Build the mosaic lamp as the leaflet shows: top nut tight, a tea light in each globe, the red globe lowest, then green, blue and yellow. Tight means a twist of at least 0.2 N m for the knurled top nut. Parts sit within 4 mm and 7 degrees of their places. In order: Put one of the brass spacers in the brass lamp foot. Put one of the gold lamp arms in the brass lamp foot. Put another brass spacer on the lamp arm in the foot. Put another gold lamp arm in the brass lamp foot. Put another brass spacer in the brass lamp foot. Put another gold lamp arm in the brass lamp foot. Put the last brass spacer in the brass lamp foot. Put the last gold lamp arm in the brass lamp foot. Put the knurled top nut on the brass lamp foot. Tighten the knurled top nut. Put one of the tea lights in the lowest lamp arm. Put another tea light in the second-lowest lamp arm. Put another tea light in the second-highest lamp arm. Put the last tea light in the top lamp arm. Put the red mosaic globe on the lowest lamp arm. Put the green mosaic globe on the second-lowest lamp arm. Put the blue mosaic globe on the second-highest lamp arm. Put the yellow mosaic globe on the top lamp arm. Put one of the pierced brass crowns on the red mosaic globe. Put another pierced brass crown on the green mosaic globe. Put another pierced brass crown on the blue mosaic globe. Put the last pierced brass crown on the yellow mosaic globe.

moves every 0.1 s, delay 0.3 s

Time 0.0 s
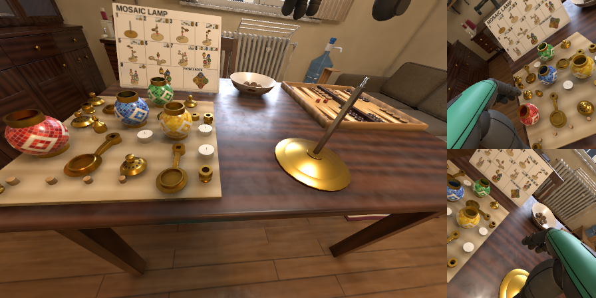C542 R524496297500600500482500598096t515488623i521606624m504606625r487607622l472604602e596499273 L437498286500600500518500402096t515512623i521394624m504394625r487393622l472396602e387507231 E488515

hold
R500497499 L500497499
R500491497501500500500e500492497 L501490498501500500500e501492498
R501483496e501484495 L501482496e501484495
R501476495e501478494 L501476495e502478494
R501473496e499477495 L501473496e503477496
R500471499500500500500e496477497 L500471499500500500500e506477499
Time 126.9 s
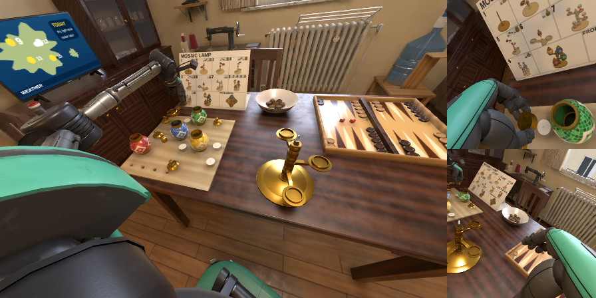C546 R609533283464592513489481598096t515488623i521606624m504606625r487607622l472604602e616540185 L446582412498600501521501402019t516473624i525437626m506439625r490457556l478458551e408542314 E535537

L539483464499513501500
L539483463499513501500
L539484463499513500500
L539485463499512500500
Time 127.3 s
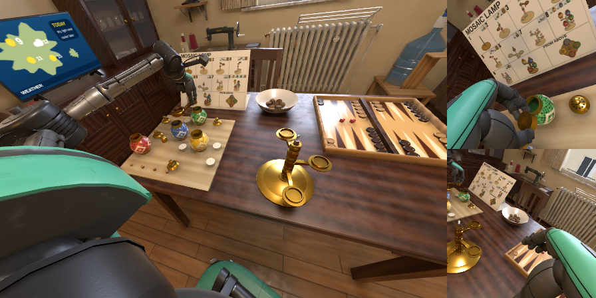C546 R609533283464592513489481598096t515488623i521606624m504606625r487607622l472604602e616540185 L462574397498600501503501400019t516473624i525437626m505439625r490457556l478458551e404539311 E535537

L539485463499513500500e508500507
L539486463499513500500e509500508
L539486463500513500500
L539487463500513501500
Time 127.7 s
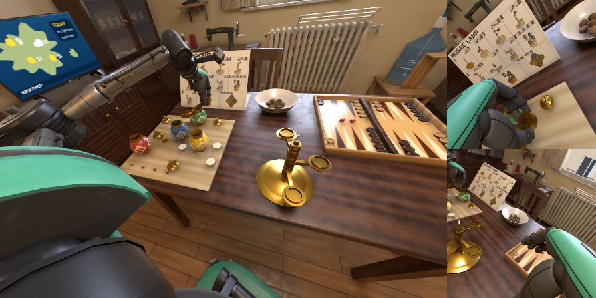C546 R609533283464592513489481598096t515488623i521606624m504606625r487607622l472604602e616540185 L478568381497600502485501401019t516473624i525437626m505439625r490457556l478458551e405539311 E535537

L539487463500513501500
L540488463499513500500
L540489463499513500500
L539489463500513501500i495521492m500512494
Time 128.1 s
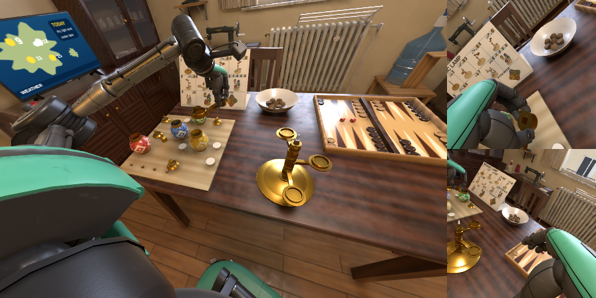C546 R609533283464592513489481598096t515488623i521606624m504606625r487607622l472604602e616540185 L494562365497600503466501406019t516473624i525437626m505439625r490457556l478458551e410540315 E535537

L539490462500513501500
L539492461500513500500
L538493461500513500500e536501512
L538493462500513500500e538498511
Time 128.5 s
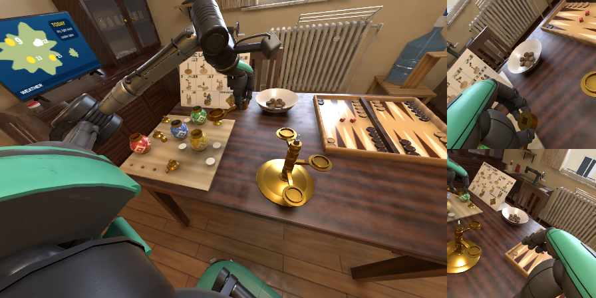C546 R609533283464592513489481598096t515488623i521606624m504606625r487607622l472604602e616540185 L513557348496600504447501415020t516473624i524437626m506439625r490457556l478458551e425544323 E535537

L538495463500512501500e540499509
L537498465500512501500
L530502471500510500500
L521508480500507500500t502467487i498521492
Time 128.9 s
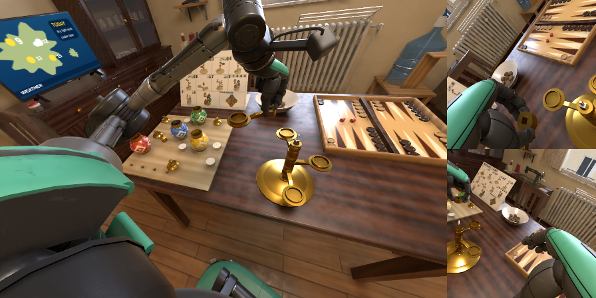C546 R609533283464592513489481598096t515488623i521606624m504606625r487607622l472604602e616540185 L527554333497600505434501425020t517473624i523436626m505440625r490457556l478458551e437544327 E535537

L510510490
L502510497
L499509500
L500507500
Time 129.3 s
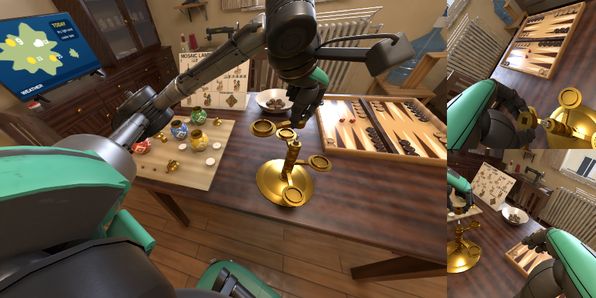C546 R609533283464592513489481598096t515488623i521606624m504606625r487607622l472604602e616540185 L540556321496600506424501435020t517473624i523437626m506440625r490457556l478458551e450545329 E535537

L500504499
hold
hold
hold
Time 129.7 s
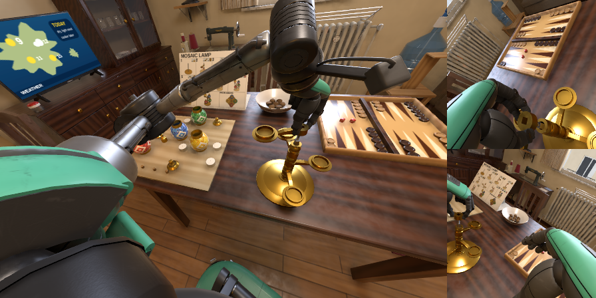C546 R609533283464592513489481598096t515488623i521606624m504606625r487607622l472604602e616540185 L541560320496600505423501436020t516473624i525437626m506439625r490457556l478458551e450547328 E535537

hold
L500499500501503502500
L500501500501505503500
L501505500500504503500
L500509500
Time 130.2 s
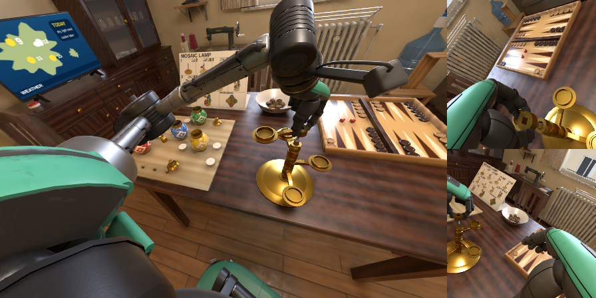C546 R609533283464592513489481598096t515488623i521606624m504606625r487607622l472604602e616540185 L541560320496600505423501436020t516473624i525437626m506439625r490457556l478458551e450548328 E535537

L500510500
L500510500
L500510500t501467487
L500511499
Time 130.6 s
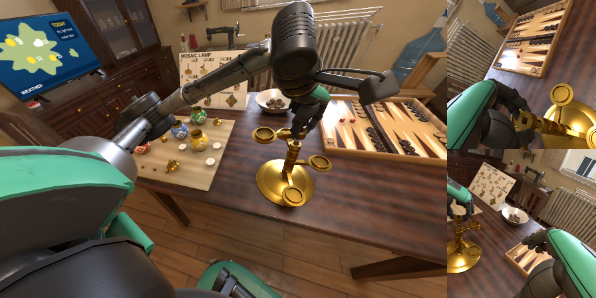C546 R609533283464592513489481598096t515488623i521606624m504606625r487607622l472604602e616540185 L541563320493600506420498440020t516473624i525437626m506439625r490457556l478458551e450548328 E535537

L500511499
L500510500
L500505500
hold
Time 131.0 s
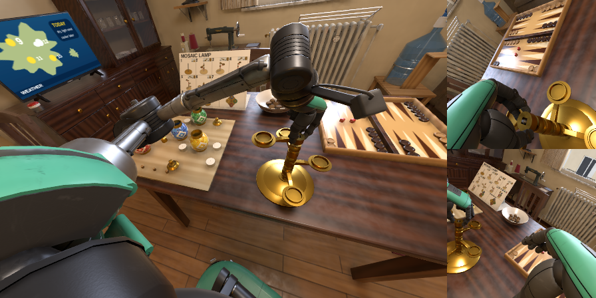C546 R609533283464592513489481598096t515488623i521606624m504606625r487607622l472604602e616540185 L541568320493600506420498440019t514473624i525437626m506439625r490457556l478458551e449550328 E535537

hold
L500501500500496500500
L500501500501492500500t505467487
L500500500501494500500
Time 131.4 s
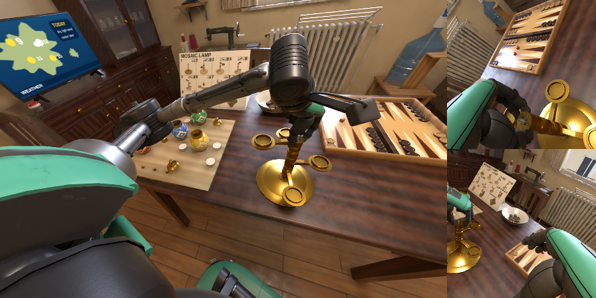C546 R609533283464592513489481598096t515488623i521606624m504606625r487607622l472604602e616540185 L541570321493600506420498440019t514473624i525437626m506439625r490457556l478458551e448551328 E535537

hold
hold
L500500500t504475492i496516495m500510496
Lt501491498i499505499m500503499
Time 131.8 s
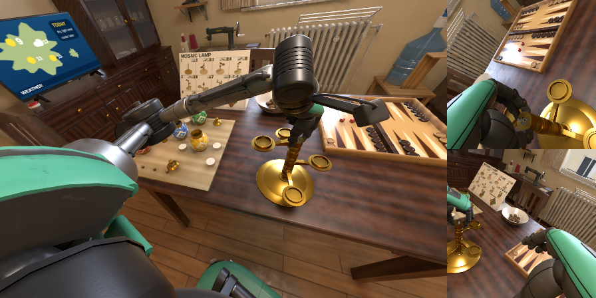C546 R609533283464592513489481598096t515488623i521606624m504606625r487607622l472604602e616540185 L541570321493600506425499434019t514473624i525437626m506439625r490457556l478458551e449551328 E535537

Lt500501500i501500500m500499500
Li501499500m500499500
Lt500501500i500498500m500498500
Lt500501500i499498500m500498500
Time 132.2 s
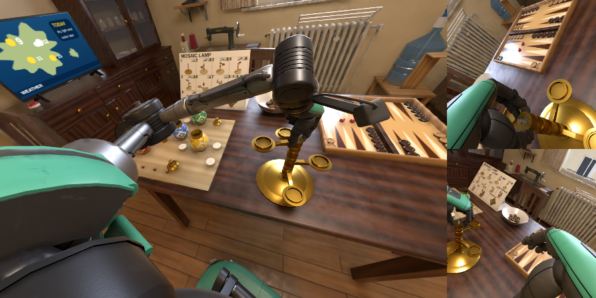C546 R609533283464592513489481598096t515488623i521606624m504606625r487607622l472604602e616540185 L541570321493600506425499434021t514474625i524437626m506438625r490457556l478458551e449551328 E535537

Lt500504499i499494499m500494499r500501501l500501501
Lt501507499i499492499m500491499r500502504l501502503
Lt501504500m500493500r500501503l501502505
Lt501501501r500501506l500501504
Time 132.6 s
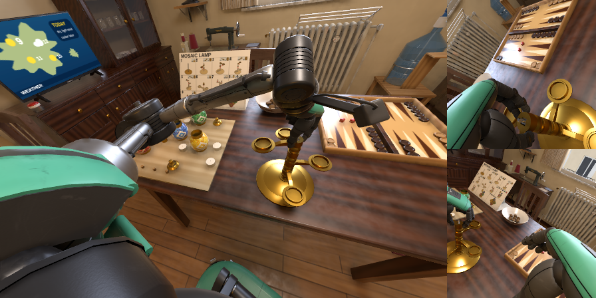C546 R609533283464592513489481598096t515488623i521606624m504606625r487607622l472604602e616540185 L541570321493600506425499434026t514476625i525434626m506435625r490457556l478458551e449551328 E535537

Lt500498500r500501505
L500494500t500498500r500501505l500500502
L499488500r500500502
L494484502500499500500r500500502l500500502e497490502
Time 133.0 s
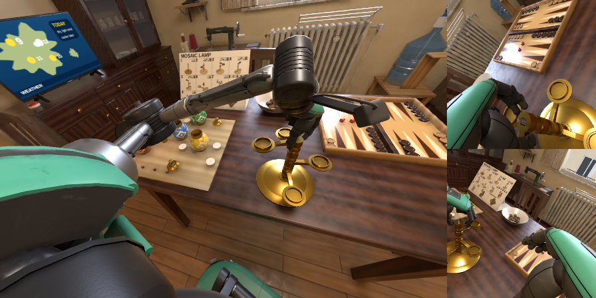C546 R609533283464592513489481598096t515488623i521606624m504606625r487607622l472604602e616540185 L541570321493600506425499434039t515481624i524427625m506428625r490459562l478461556e449551328 E535537

L487484506499497500500i500501500
L475486513499495499500l501500502
L463490519499494499500
L456494522500493500500
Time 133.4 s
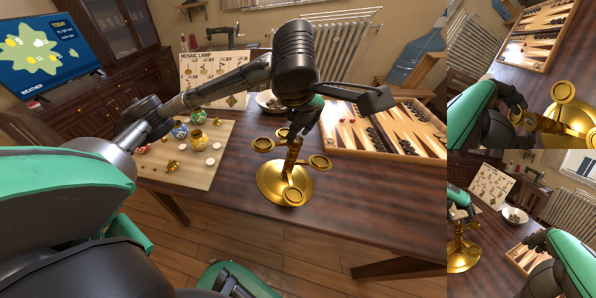C546 R609533283464592513489481598096t515488623i521606624m504606625r487607622l472604602e616540185 L539565321493600506426499433037t515479624i524427625m506428625r490460566l478461558e449549328 E535537

L453497523500492500500
L453500524499492499500
L453502524499492499500
L453504524499492500500
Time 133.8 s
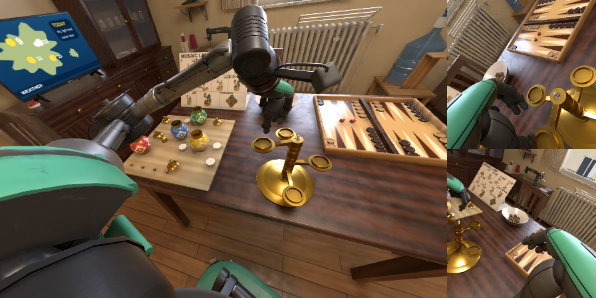C546 R609533283464592513489481598096t515488623i521606624m504606625r487607622l472604602e616540185 L524562329494600505432500426037t515479624i524428625m506428625r490460566l479461560e435547326 E535537

L452505524499491500500
L452506524500491500500
L452507524500492499500
L453508524500492499500
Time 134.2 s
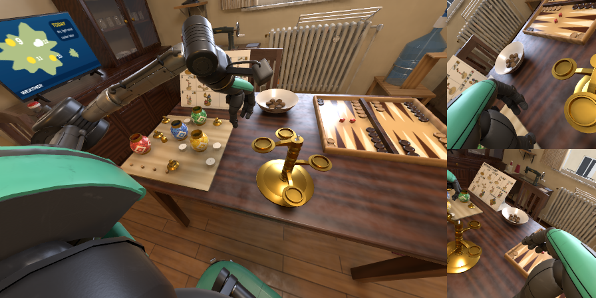C546 R609533283464592513489481598096t515488623i521606624m504606625r487607622l472604602e616540185 L504563340495600503441499419037t515479624i524428625m506428625r490460566l479461560e413542317 E535537

L454508523500492499500e473475462
L453509523500492499500e481478465
L452510524499492499500
L452511523499492499500
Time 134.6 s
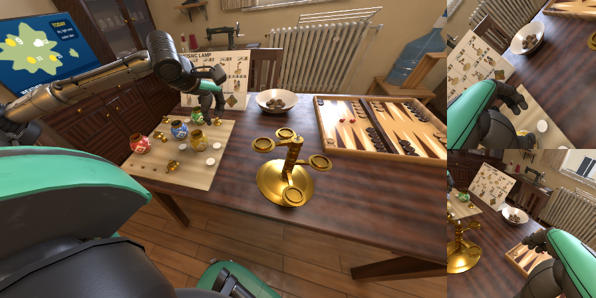C546 R609533283464592513489481598096t515488623i521606624m504606625r487607622l472604602e616540185 L484566350496600502452500412037t515479624i524428625m506428625r490460566l479461560e395529301 E535537

L453511522500491499500
L453513522500491500500
L454514523500492500500
L455516524500492499500
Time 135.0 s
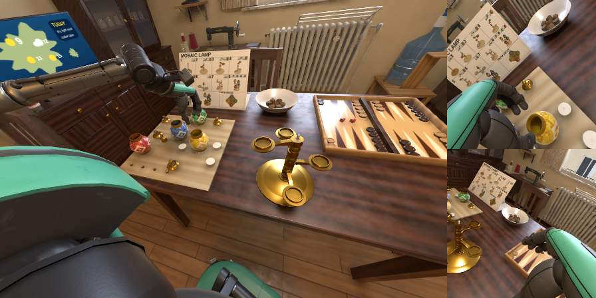C546 R609533283464592513489481598096t515488623i521606624m504606625r487607622l472604602e616540185 L464571360497600501463499407037t515479624i524428625m506428625r490460566l479461560e388521287 E535537

L455517523500492499500
L455519522501492499500e498502496
L455520522501492500500
L457523522500493500500
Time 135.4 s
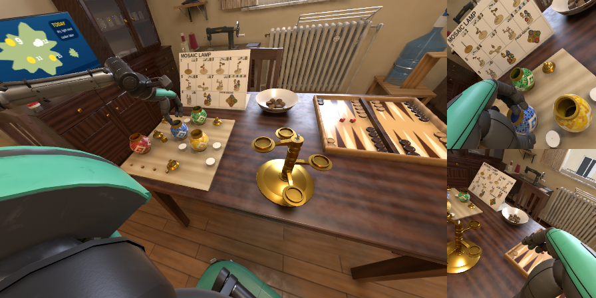C546 R609533283464592513489481598096t515488623i521606624m504606625r487607622l472604602e616540185 L444577370499600500474499403037t515479624i524428625m506428625r490460566l479461560e386517281 E535537

L460527520500493500500
L467529517501494499500
L474528513501495500500
L484523507
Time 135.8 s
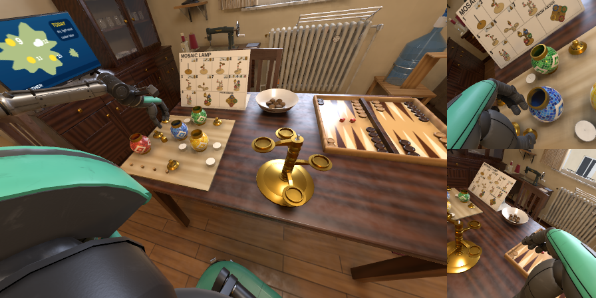C546 R609533283464592513489481598096t515488623i521606624m504606625r487607622l472604602e616540185 L426586379500600499485499401037t515479624i524428625m506428625r490460566l479461560e386518281 E535537

L493517503
L498509501
hold
hold
